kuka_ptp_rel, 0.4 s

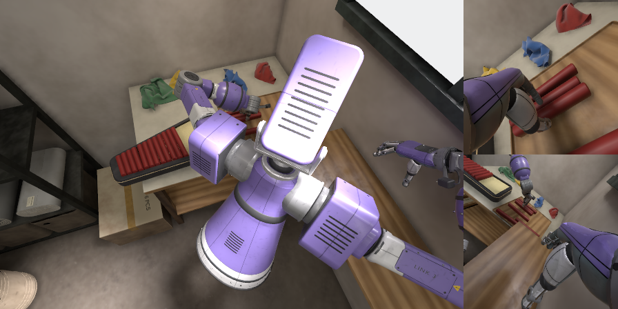R joints 70 93 -16 124 125 -80 -23, 331 -270 373, 0 0 -100, 47 88 0, 96, tips 15 -12 123, 21 106 124, 4 106 125, -13 107 122. L joints 105 66 -112 114 37 -79 118, 459 353 57, 0 -1 -100, -59 -80 0, 17, tips 15 -24 124, 15 -70 125, 7 -43 74, -10 -40 66. Torso joints 453. Base. Camera -229 -63 1006, 41 30 -86, 60 -80 0

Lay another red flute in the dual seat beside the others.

R: PTP_REL {A1 -0.02, A2 -0.05, A3 0.03, A4 -0.03, A5 -0.03, A6 -0.04, A7 0.01}
L: PTP_REL {A1 -0.62, A2 -0.67, A3 0.10, A4 -0.45, A5 -0.12, A6 -0.22, A7 0.87}
L: GRIP(17.7)
